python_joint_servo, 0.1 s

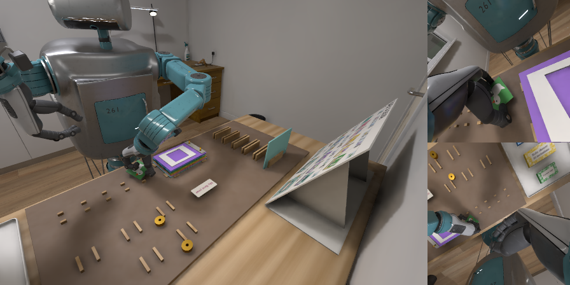R joints 108 69 -67 121 124 -97 136, 390 -204 1011, -24 83 -50, 9 -49 -87, 12, tips 15 33 124, 21 61 125, 4 60 126. L joints 98 -5 -94 63 123 -85 -93, 431 -88 813, 0 0 -100, 93 38 0, 25, tips 16 -18 107, 17 -72 108, 6 -44 74. Torso joints 175. Base. Camera 932 -276 1230, -59 62 -52, 71 70 4
right.servo_j([1.888, 1.206, -1.172, 2.112, 2.168, -1.697, 2.372])
right.gripper.move(0.012)
right.move_thumb(0.015, 0.033, 0.124)
right.move_index(0.021, 0.061, 0.125)
right.move_middle(0.004, 0.060, 0.126)
left.servo_j([1.718, -0.086, -1.636, 1.108, 2.147, -1.479, -1.620])
left.gripper.move(0.025)
left.move_thumb(0.016, -0.018, 0.107)
left.move_index(0.017, -0.072, 0.108)
left.move_middle(0.006, -0.044, 0.074)
torso.move(0.175)
base.move(0.000, 0.000, 0.000)

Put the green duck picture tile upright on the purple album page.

right.move_index(0.021, 0.060, 0.125)
right.move_middle(0.004, 0.061, 0.126)
left.servo_j([1.721, -0.086, -1.634, 1.110, 2.148, -1.482, -1.617])
left.gripper.move(0.024)
left.move_thumb(0.016, -0.017, 0.107)
left.move_index(0.018, -0.067, 0.108)
